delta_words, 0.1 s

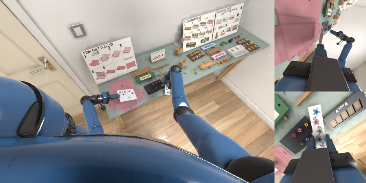R 255 784 511, 0 99 17, 100 1 -2, 37. L -150 749 373, 86 37 34, 35 -93 14, 1. Base. Head 13 61. Camera 844, 0 87 48, 100 0 0

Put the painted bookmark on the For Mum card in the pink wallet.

R right 0 close 2 L left 4 down 24 near 2 tipaway 0 close 1 B500500500 E500500
